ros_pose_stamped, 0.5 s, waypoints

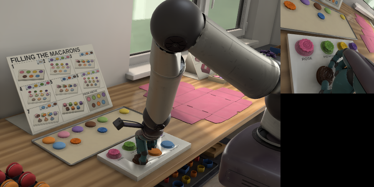R 457 34 23, 0 0 -100, 73 -68 0, 20, tips 17 23 106, 17 70 107, 7 45 62, -10 43 55, -22 42 51. Camera -111 797 599, 57 -74 -34, -77 -63 7
pose: {position: {x: 0.4574, y: 0.0337, z: 0.0227}, orientation: {x: -0.917, y: -0.399, z: 0.000, w: 0.000}}
gripper: {position: 0.0195}
thumb: {thumb_x: 0.0168, thumb_y: 0.0231, thumb_z: 0.1062}
index: {index_x: 0.0169, index_y: 0.0702, index_z: 0.1071}
middle: {middle_x: 0.0066, middle_y: 0.0450, middle_z: 0.0623}
ring: {ring_x: -0.0101, ring_y: 0.0434, ring_z: 0.0555}
little: {little_x: -0.0219, little_y: 0.0416, little_z: 0.0511}

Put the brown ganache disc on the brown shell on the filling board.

pose: {position: {x: 0.4574, y: 0.0338, z: 0.0228}, orientation: {x: -0.917, y: -0.399, z: 0.000, w: 0.000}}
gripper: {position: 0.0246}
thumb: {thumb_x: 0.0158, thumb_y: 0.0190, thumb_z: 0.1065}
index: {index_x: 0.0159, index_y: 0.0746, index_z: 0.1076}
ring: {ring_x: -0.0105, ring_y: 0.0428, ring_z: 0.0556}
little: {little_x: -0.0213, little_y: 0.0410, little_z: 0.0512}
